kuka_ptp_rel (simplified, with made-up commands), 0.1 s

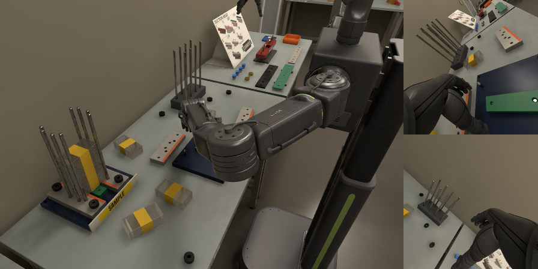R joints 6 122 18 116 109 -64 35, 435 -322 396, 0 0 -100, 100 0 0, 81, tips 13 -10 103, 18 89 104, 3 89 105, -11 90 102, -24 88 86. L joints 83 67 -101 119 82 -39 -7, 453 183 81, 2 0 -100, -52 85 -1, 72, tips 13 3 104, 18 -82 106, 4 -81 105, -10 -82 102, -23 -81 89. Torso joints 755. Base. Camera 103 882 691, 33 -72 -61, -91 -42 1

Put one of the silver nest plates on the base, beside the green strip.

L: PTP_REL {A1 -0.24, A2 -0.46, A3 0.40, A4 -0.07, A5 -3.31, A6 -0.74, A7 5.40}
L: GRIP(72.1)
